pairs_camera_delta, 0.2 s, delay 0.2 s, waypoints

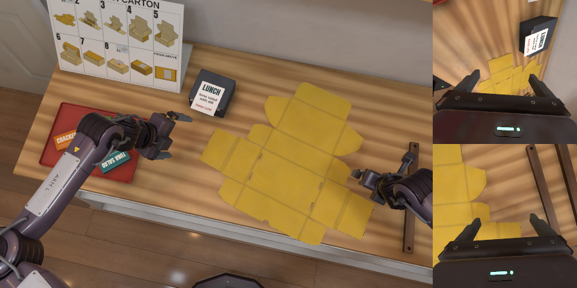R 445 110 1058, 16 1 99, 89 43 -15, 110. L -108 -19 1042, 50 2 86, 50 -82 -27, 110. Base. Camera 2023, 0 -32 -95

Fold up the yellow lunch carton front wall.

R: position x=+0 y=+0 z=+0 rotation rx=+0.0 ry=-0.1 rz=+0.0 | L: position x=+89 y=-14 z=+31 rotation rx=+19.1 ry=-6.2 rz=+32.9 | base forward=-1 left=+0 turn_left=+0.0
